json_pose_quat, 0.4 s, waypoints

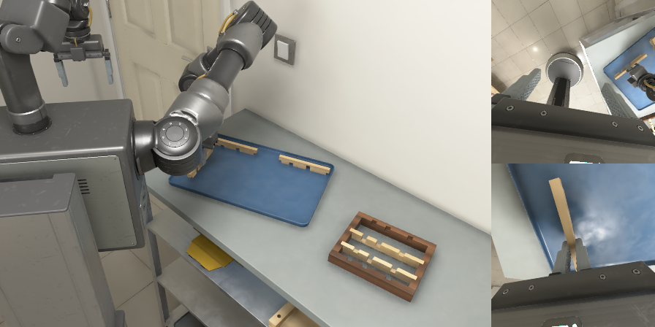R 437 -312 48, 0 0 -100, -48 -88 0, 11. L 458 -22 340, 0 0 -100, 0 -100 0, 110. Base. Camera -700 -297 938, 77 -11 -62, -13 -99 1
{"right": {"position": [0.437, -0.312, 0.048], "rotation": [0.001, 0.968, -0.250, 0.002], "gripper": 0.011}, "left": {"position": [0.458, -0.022, 0.340], "rotation": [0.001, -1.000, 0.000, 0.001], "gripper": 0.110}, "base": [0.000, 0.000, 0.000]}

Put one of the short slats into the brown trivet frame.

{"right": {"position": [0.396, -0.351, 0.089], "gripper": 0.000}, "left": {"position": [0.457, -0.021, 0.340], "rotation": [0.000, -1.000, 0.000, 0.000]}}
